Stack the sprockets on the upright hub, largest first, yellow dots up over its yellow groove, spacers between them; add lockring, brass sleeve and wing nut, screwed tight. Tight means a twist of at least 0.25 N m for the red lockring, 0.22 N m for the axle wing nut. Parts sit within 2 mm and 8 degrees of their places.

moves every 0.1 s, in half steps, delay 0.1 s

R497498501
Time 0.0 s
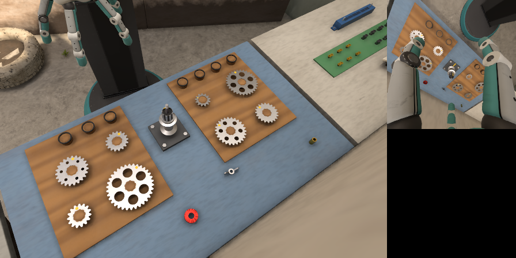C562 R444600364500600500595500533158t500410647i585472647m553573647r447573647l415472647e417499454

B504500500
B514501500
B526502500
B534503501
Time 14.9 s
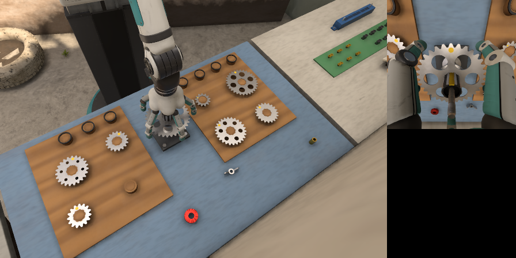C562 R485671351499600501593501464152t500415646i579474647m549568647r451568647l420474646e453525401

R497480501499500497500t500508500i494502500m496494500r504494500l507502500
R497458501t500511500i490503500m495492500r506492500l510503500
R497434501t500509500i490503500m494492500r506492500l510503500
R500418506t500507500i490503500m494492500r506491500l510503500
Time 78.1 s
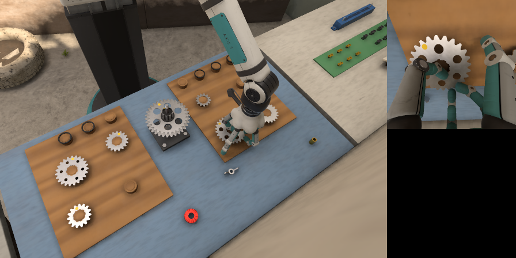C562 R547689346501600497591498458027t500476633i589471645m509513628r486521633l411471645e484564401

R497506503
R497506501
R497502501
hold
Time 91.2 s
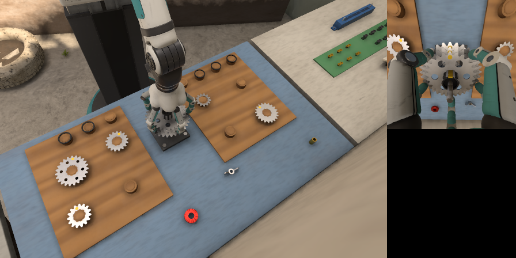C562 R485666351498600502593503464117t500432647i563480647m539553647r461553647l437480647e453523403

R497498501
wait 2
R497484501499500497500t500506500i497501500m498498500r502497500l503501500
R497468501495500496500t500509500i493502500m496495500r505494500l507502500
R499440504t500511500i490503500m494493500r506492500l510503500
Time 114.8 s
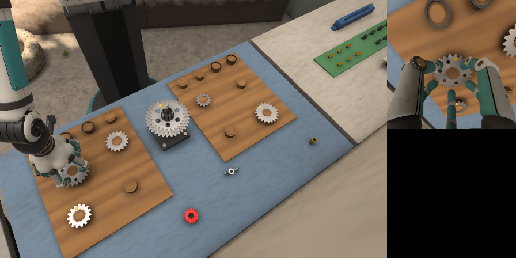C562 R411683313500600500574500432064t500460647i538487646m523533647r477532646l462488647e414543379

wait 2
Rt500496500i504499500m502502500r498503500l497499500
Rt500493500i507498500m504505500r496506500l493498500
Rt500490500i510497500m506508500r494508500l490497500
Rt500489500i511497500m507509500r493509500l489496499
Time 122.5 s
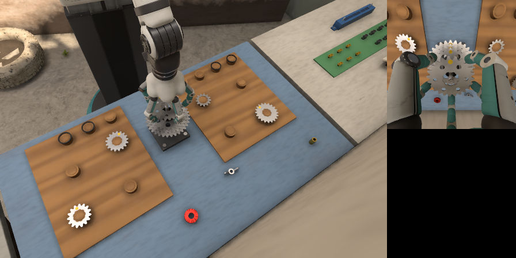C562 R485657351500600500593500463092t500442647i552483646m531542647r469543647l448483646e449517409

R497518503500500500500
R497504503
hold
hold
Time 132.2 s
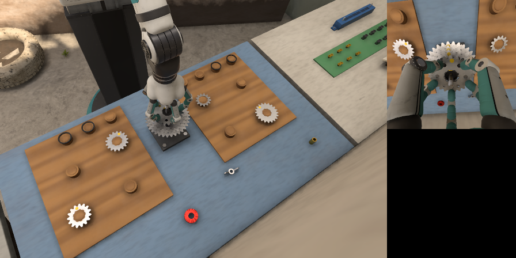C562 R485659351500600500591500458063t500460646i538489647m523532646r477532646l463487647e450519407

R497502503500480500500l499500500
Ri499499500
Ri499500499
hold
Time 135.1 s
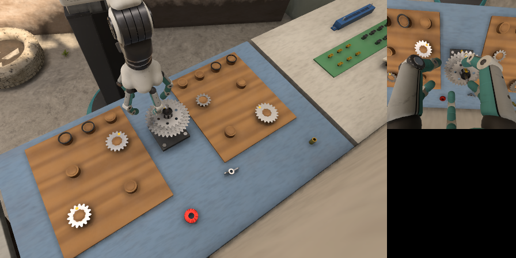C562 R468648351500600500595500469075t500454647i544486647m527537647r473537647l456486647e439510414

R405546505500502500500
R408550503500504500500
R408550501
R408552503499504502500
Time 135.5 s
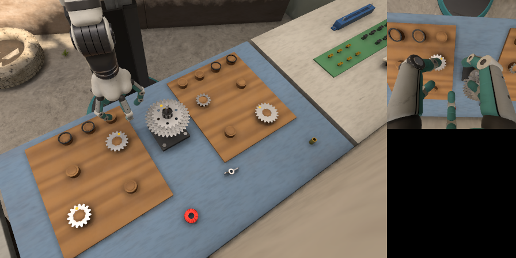C562 R448658351501600500594499467075t500454647i544486647m527537647r473537647l456486647e432512408

R408552503
R408554503499502502500
R412554503500502500500
R425554503
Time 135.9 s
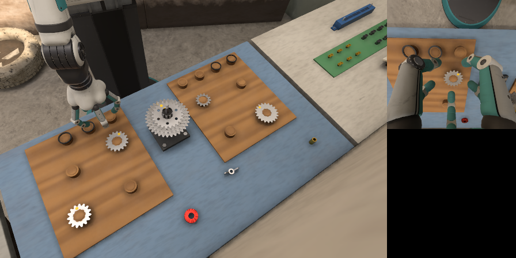C562 R429669351500600500594500465075t500454647i544486647m527537647r473537647l456486647e424517400

R440554502497502501500
R463544502
R482528502
R495512502
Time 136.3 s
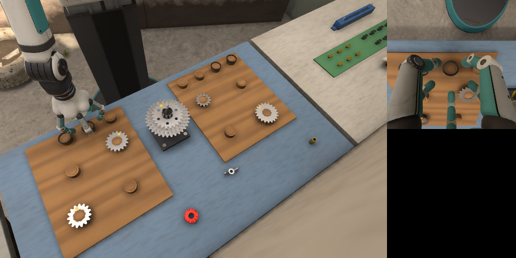C562 R416681351501600500593499464075t500454647i544486647m527537647r473537647l456486647e417525392

R499504502
hold
hold
hold
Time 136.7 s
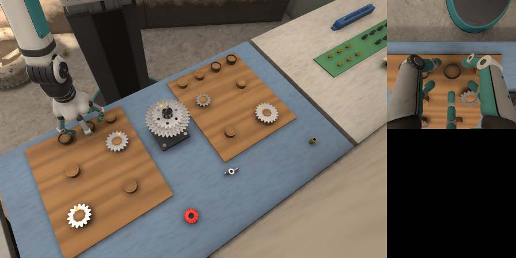C562 R415683351500600500593500464075t500454647i544486647m527537647r473537647l456486647e416526391

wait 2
R501516503t500504500i496501500m498497500r503497500l504501500
R501532503t500508500i493502500m496494500r505494500l507503500
R501536503t500510500i490503500m494492500r506491500l510503500
R499526502t500511500i489504500m494491500r507491500l511504500
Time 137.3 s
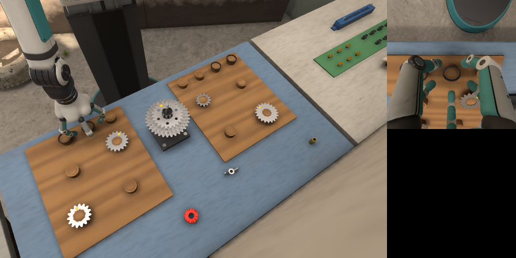C562 R416686352500600500593500464069t500458647i541487647m525534647r475534647l459487647e417529389

R499514502t500511500i489504500m493491500r507491500l512504500
Rt500506500i495502500m497496500r504495500l506502500
Rt500504500i495502500m497496500r503496500l505502500
Rt500504499i495501499m498497499r503496498l505502498
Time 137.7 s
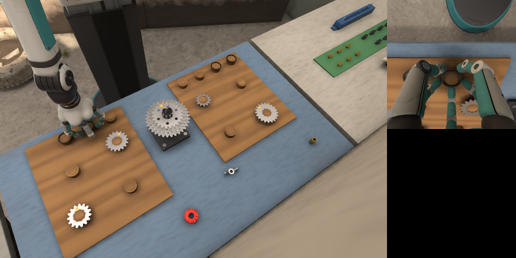C562 R416690352500600500593500464044t500471647i529491647m518525647r483524647l471491647e417531386

Rt500505498i494502498m497495498r503495497l506502497
Rr504495498l505501498
Rm497497499
Ri495501498
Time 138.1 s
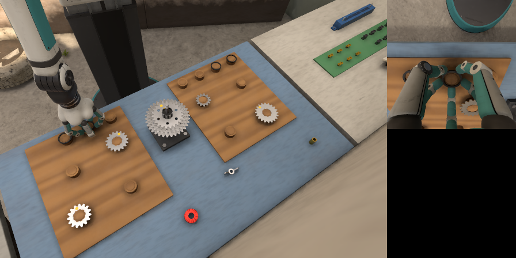C562 R416690352500600500593500464039t500473646i527491647m517523646r484523646l474492646e417531386

Rr503495498
hold
hold
R499488502
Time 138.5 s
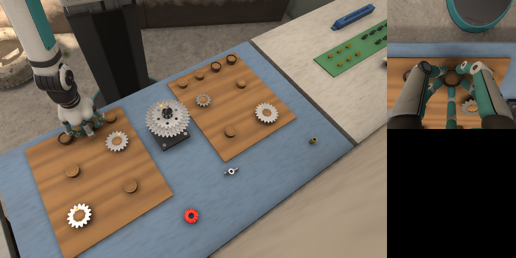C562 R416690352500600500593500464039t500473646i527491646m516523646r484523647l474492646e417531386

R502474501
R515456501
R532442501
R557438501
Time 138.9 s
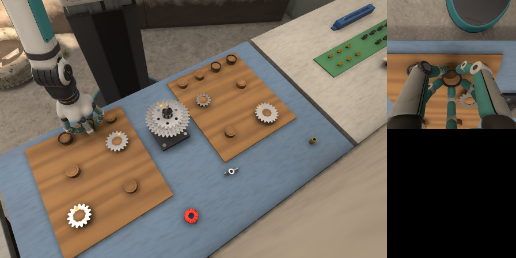C562 R418683351500600499593500464039t500473646i527491646m516523646r484522647l474491646e418528389

R577438500
R585440500m498496498l503502499
R587440501
R587442501
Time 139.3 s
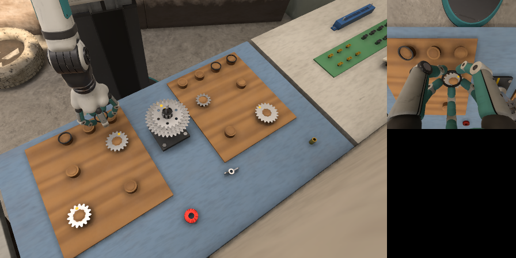C562 R434670351500600499593500464039t500473646i527491646m516522646r484522647l474492646e426519398

R587442501
R585442500
R585442498
R587444499
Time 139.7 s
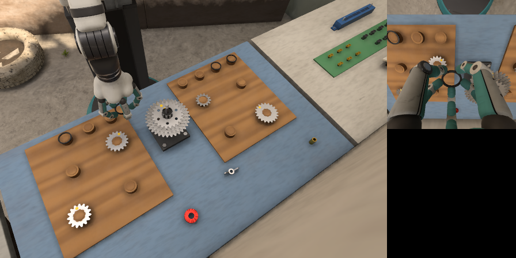C562 R453658351500600499593500464039t500473646i527491646m516522646r484522647l474492646e434513407

R587446499
R589454500
R589466500
R578492500
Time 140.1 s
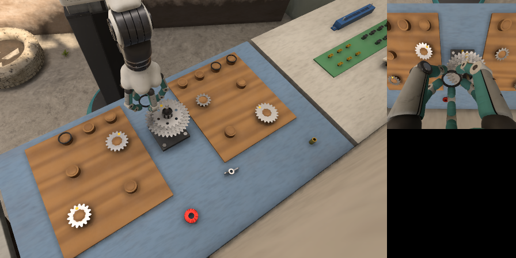C562 R473648351500600499593500464039t500473646i527491646m517522646r484522647l474492646e440511413

R561520501
R536546500
R513560500501500498500
R502552501
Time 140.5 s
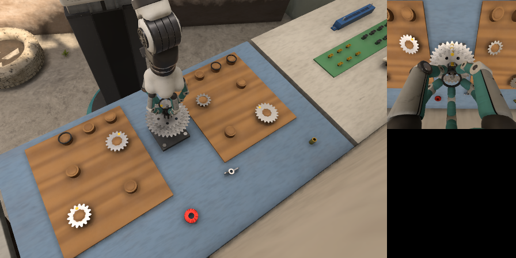C562 R484654351500600500593500464039t500473646i527491646m517522646r484522647l474492646e447515411

R497532501
R497514503
R497504503
hold
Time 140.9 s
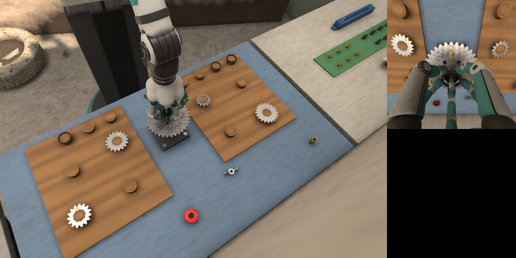C562 R484660351500600500593500464039t500473646i527491646m517522646r484522647l474492646e450519406

Rm497498499r504496498l504501499
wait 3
R497500501
R497504501
R497506501
R497504501
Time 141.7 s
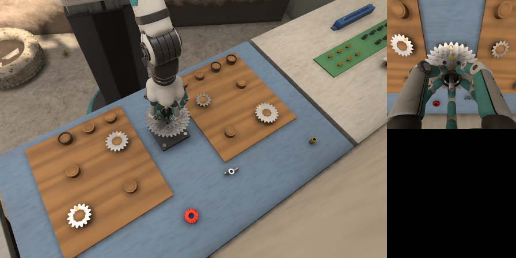C562 R484661351500600500593500464039t500473646i527491646m516523646r484523647l474492647e450519406

R497504501
R497506501
R497510501
R497512501
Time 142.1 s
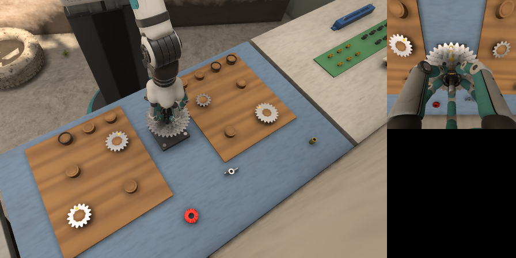C562 R484662351500600500593500464039t500473646i527491646m516523646r484523647l474492647e450520405

hold
hold
Rt500503499m498497498l503502498
hold
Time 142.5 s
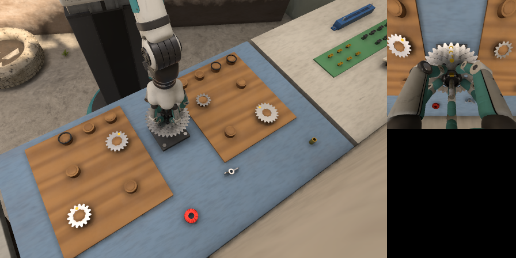C562 R484664351500600500593500464039t500473646i527491646m516523646r484523647l474492647e451521405

Rt500502499i497501499m499497499r502496498l503501499
Rt500501500i499500500m499499500r501499500l501500500
R497500501500498500500t500499500i501500500m500501500r500501500l500500501
Rm500501500l499500500
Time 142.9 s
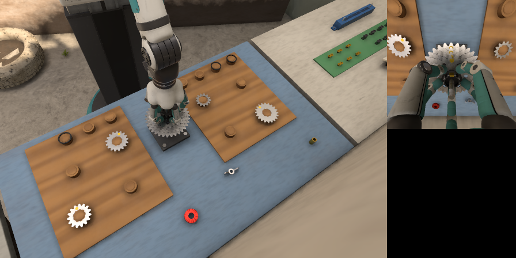C562 R484664351500600500593500464040t500472647i527491647m517523646r484523647l474492647e451521405

Rt500499500i501500500m500501500r499501500
Rt500499500m500501500r499501500l498499500
Rt500497500i503499500m502503500r498503500l496499500
R497498501t500494500i506498500m504506500r494508500l491497500
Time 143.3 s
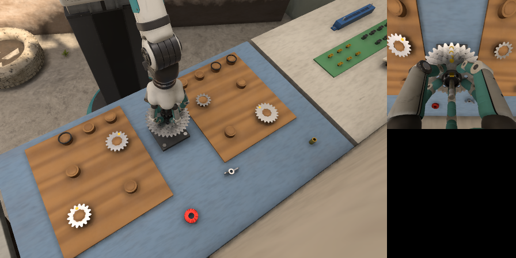C562 R484664351500600500594500465042t500470647i529491647m517524646r484523646l473491646e451521405

Rt500493500i506498500m504506500r493509500l489496500
Rr493508500
Rr497503500l497499500
Rt500498500l501500500
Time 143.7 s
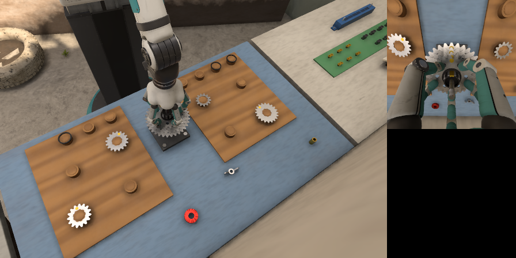C562 R484664351500600500594500465059t500464647i535489647m521530646r477532646l463488646e451521405

Rr501498500l502501500
R497496501t500497500i502499500m502502500r500500501l499500500
R497486501t500494500i506498500m504505500r498503500l495499500
R497472501t500492500i509497500m505507500r496506500l492497500
R501448503t500490500i510497500m506508500r494508500l490497500
R508430503t500489500i511496500m507509500r494509500l489496500
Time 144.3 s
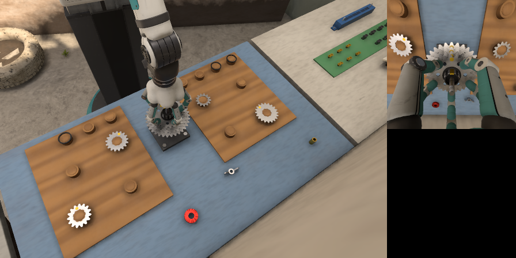C562 R484662351500600500594500465068t500457647i540487647m525534646r475534647l460487646e450520406

R527428507t500489500i511496500m507509500r493509500l489496500
R551444512t500489500i511496500m507510500r493510500l489496500
R577468517t500489500i511496500m507510500r493510500l489497500
R595490519500498500500t500489500i511496500m507510500r493510500l489497500
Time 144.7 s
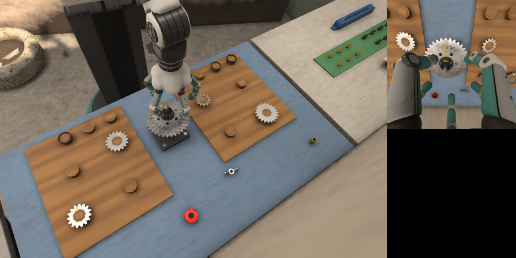C562 R490648352500600500594500465095t500444647i553483647m533545646r467545647l447483647e449514413

R601510521500496500500i508498500l492498500
R600522523501494498500
R598532522501492498500
R595538521501492498500
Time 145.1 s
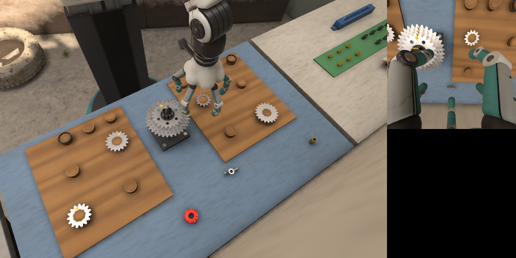C562 R512649357500600500594500467117t500433647i563480647m539554646r461554647l437480647e459520413

R595542521501490498500
R595542521501490498500
R594542523498490499500
R595542521499490497500
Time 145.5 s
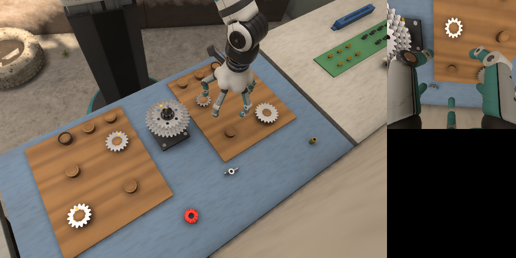C562 R533658361499600501596501474118t500433647i563480647m539554646r461554647l437480647e472531412

R595542521499490497500
R593542520501490498500
R593542520501492498500
R591544519499494497500
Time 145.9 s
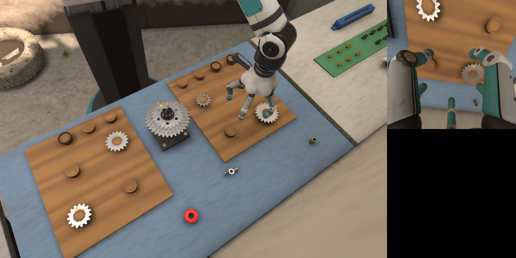C562 R554668365499600500598501481118t500433647i563480647m539554646r461554647l437480647e485546412

R581548518499494497500
R564550516
R537540509
R515528505
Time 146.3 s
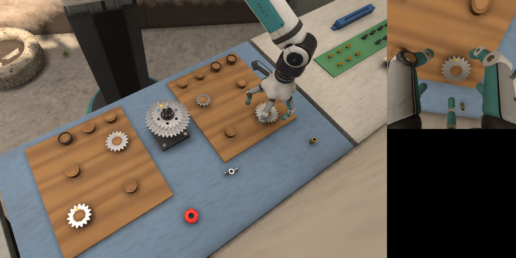C562 R571679369499600500599501485118t500433647i563480647m539554646r461554647l437480647e494566414

R504512501
R499502502
hold
hold
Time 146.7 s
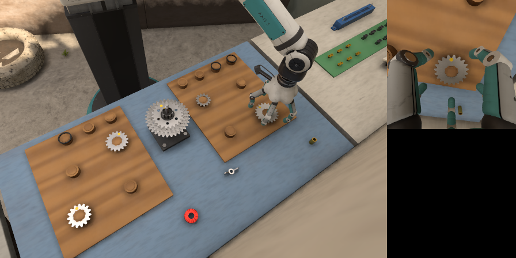C562 R574683370500600500599500485118t500433647i563480647m539554646r461554647l437480647e495571414

hold
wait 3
R497516501t500504500i499500499m499498500r501499500l502500500
R499534502t500508500i496501500m497495500r503496500l505501500
R499536502t500511500i493502500m495493500r505493500l508503500
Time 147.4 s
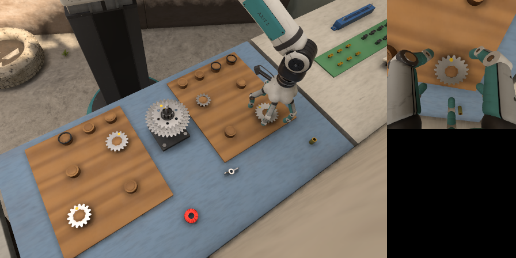C562 R574684370500600500599500485117t500434647i563480647m539554646r461554647l437480647e495572414

R500524500t500510500i491503500m494491500r506491500l510503500
R497512501t500506500i489503500m493491500r507491500l511504500
Rt500504500i489504500m493491500r507491500l511504500
Rt500504500i495502500m497496500r503496500l505502500
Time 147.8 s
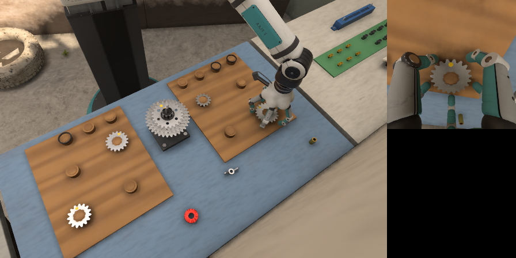C562 R574690370500600500599500485095t500446647i554482647m533545646r467545647l447483647e496578413

Rt500505500i495502500m497496500r503496500l505501500
Rt500505500i496501500r502497500
Rt500503499i495502499m497496499r503495499l505502499
Ri495501499
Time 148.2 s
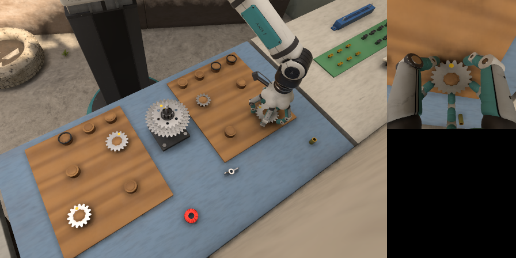C562 R574690370500600500599500485082t500450647i547485647m529539646r471540647l454485646e496578413

hold
hold
Rm498498500r502497499
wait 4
R496496501
hold
hold
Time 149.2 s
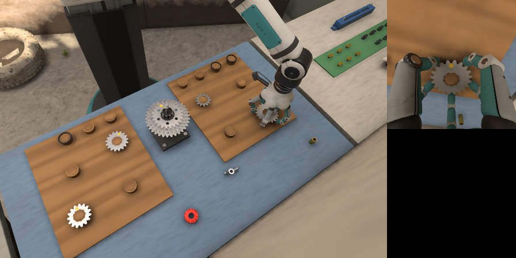C562 R574690369500600500599500485082t500450646i547485647m528539646r471540646l454485646e496578413

hold
R497484501
R493468502
R477452498t500502500r503497500l504500500
R456442493
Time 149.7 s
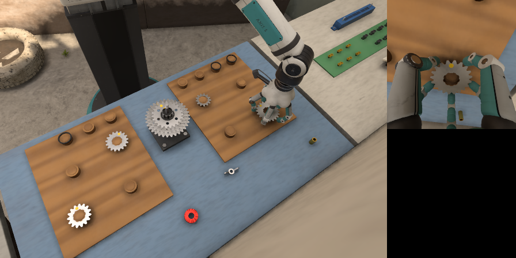C562 R573686369500600500599500485082t500450646i547485647m528539646r471540646l454485646e495575413

R431438486
R410442483500502500500
R400446484499506502500
R398446483499508502500
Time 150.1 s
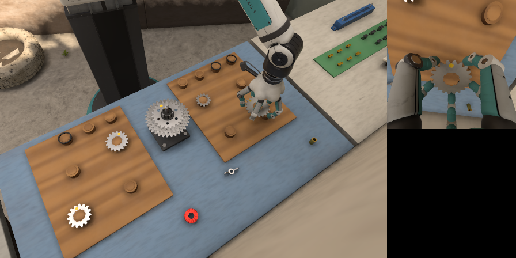C562 R558675366501600500599499484082t500450646i547485647m528539646r471540647l454484647e489555412

R400448482501508503500
R400448482502508501500
R400448482502510501500
R399448481499512502500m499497499r502497499l504502499
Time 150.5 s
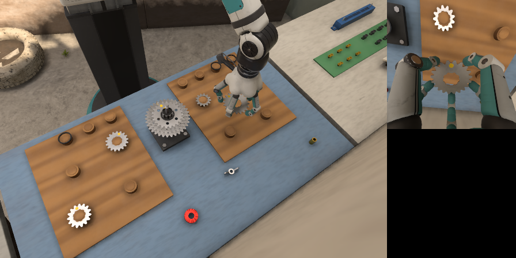C562 R537664362501600500597499478082t500450646i547485647m528539646r471540647l454484647e477537411

R399448481499512502500
R400448482499510502500
R400450482502510501500
R399454481502510501500
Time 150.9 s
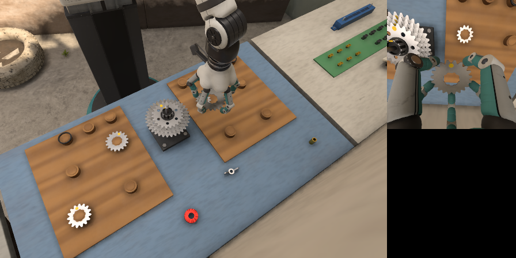C562 R516653358501600500595499470082t500450646i547485647m529538646r472540646l454485647e464523412

R395462480499508502500
R395474480499506502500
R403496480499506502500
R417518483
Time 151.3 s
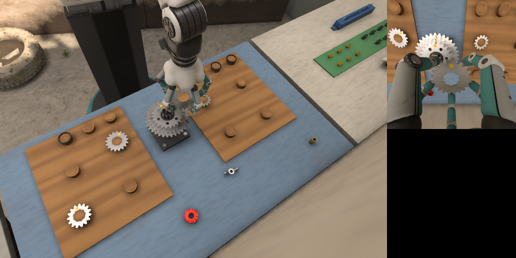C562 R494647353501600500593499464082t500450646i547485647m529538646r472540646l454485647e451515414

R446544490
R473560497
R489556500500502500500
R496536501m497498500
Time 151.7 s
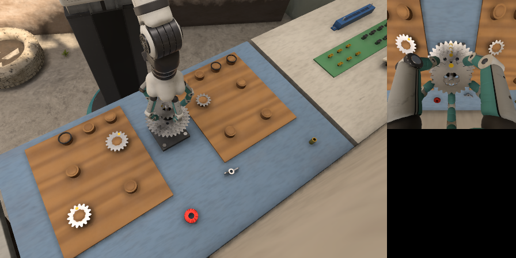C562 R485657351500600500593500463082t500450646i547485647m529538646r472540646l454485647e449517409

R497514501500500500500
hold
hold
hold
hold
